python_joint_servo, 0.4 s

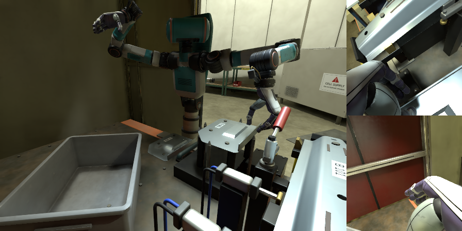R joints 113 47 -56 121 63 -102 119, 516 -135 585, 56 51 -65, 73 -67 11, 93, tips 15 -10 122, 21 103 119, 4 105 123, -13 105 119, -28 102 98. L joints 54 104 -53 109 85 -78 103, 379 540 227, 13 -42 -90, 0 -91 42, 25, tips 16 -28 122, 21 -68 123, 4 -67 123, -12 -67 120, -27 -69 107. Torso joints 317. Camera 1002 696 468, -71 -62 -33, -65 76 -1
right.servo_j([1.970, 0.827, -0.978, 2.108, 1.093, -1.775, 2.068])
right.gripper.move(0.093)
right.move_thumb(0.015, -0.010, 0.122)
right.move_index(0.021, 0.103, 0.119)
right.move_middle(0.004, 0.105, 0.123)
right.move_ring(-0.013, 0.105, 0.119)
right.move_little(-0.028, 0.102, 0.098)
left.servo_j([0.939, 1.817, -0.918, 1.896, 1.477, -1.369, 1.803])
left.gripper.move(0.025)
left.move_thumb(0.016, -0.028, 0.122)
left.move_index(0.021, -0.068, 0.123)
left.move_middle(0.004, -0.067, 0.123)
left.move_ring(-0.012, -0.067, 0.120)
left.move_little(-0.027, -0.069, 0.107)
torso.move(0.317)

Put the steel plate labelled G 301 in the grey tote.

left.servo_j([0.909, 1.808, -0.972, 1.901, 1.439, -1.288, 1.832])
left.gripper.move(0.016)
left.move_thumb(0.016, -0.037, 0.120)
left.move_index(0.021, -0.064, 0.122)
left.move_middle(0.004, -0.065, 0.122)
